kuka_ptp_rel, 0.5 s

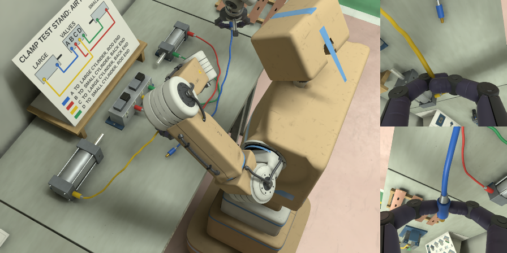R joints 144 25 -127 129 -75 23 150, 336 -318 192, 13 -35 -93, 88 47 -5, 9, tips 0 -13 128, 0 12 129. L joints 139 7 -116 119 -70 27 167, 341 184 185, 17 27 -95, -89 45 -3, 0, tips 0 -8 119, 0 0 132. Torso joints 490. Base. Camera -8 689 1254, 23 -46 -86, -89 -46 1

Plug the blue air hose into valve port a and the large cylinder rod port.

R: PTP_REL {A1 -1.27, A2 -0.67, A3 -1.02, A4 -4.19, A5 -0.41, A6 -0.61, A7 -3.44}
R: GRIP(0.0)
L: PTP_REL {A1 0.09, A2 0.04, A3 0.13, A4 0.24, A5 0.00, A6 0.01, A7 0.22}
SET_base({forward -13.7, left -0.4, turn_left 0.05})
